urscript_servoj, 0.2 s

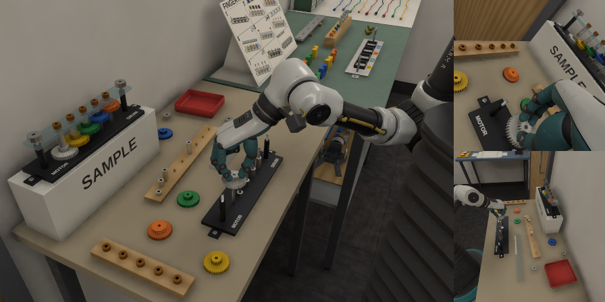R joints -4 10 122 1 -79 15, 416 -281 102, 4 1 -100, 98 -19 4, 12, tips 15 31 125, 24 57 125, 7 59 125, -10 43 57, -22 41 52. Torso joints 407. Base. Camera 605 302 608, -23 -77 -59, -96 28 0
servoj([-0.0625, 0.1717, 2.1245, 0.0202, -1.3801, 0.2680])
rq_move(224)
set_thumb([0.015, 0.031, 0.125])
set_index([0.024, 0.057, 0.125])
set_middle([0.007, 0.059, 0.125])
set_ring([-0.010, 0.043, 0.057])
set_little([-0.022, 0.041, 0.052])
set_torso([0.407])
set_base([0.000, 0.000, 0.0000])

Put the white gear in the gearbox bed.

servoj([-0.0580, 0.1782, 2.1177, 0.0256, -1.3779, 0.2708])
rq_move(255)
set_thumb([0.015, 0.038, 0.123])
set_index([0.023, 0.056, 0.125])
set_middle([0.006, 0.054, 0.123])
set_little([-0.021, 0.041, 0.053])
set_base([0.000, 0.000, 0.0005])
